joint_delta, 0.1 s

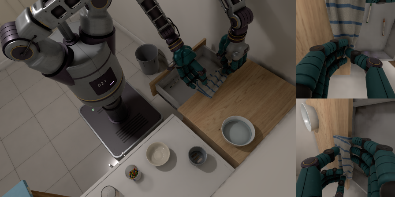R joints -73 85 -8 93 -89 41 -28, 506 424 181, 72 1 -69, -69 1 -72, 40, tips 0 -36 232, 37 33 234, 0 32 235, -37 33 234. L joints 76 57 54 97 101 -58 -168, 552 615 179, 0 0 -100, -100 1 0, 0, tips 0 13 230, 37 -4 232, 0 -15 236, -37 -5 232. Torso joints 181. Camera 924 -135 1220, -46 22 -86, 65 74 -15

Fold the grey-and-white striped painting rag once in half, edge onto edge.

R498503501500499501505499t500501500i500500500m500499500r500500500 Lt500491496i500500500m500511496r500499500
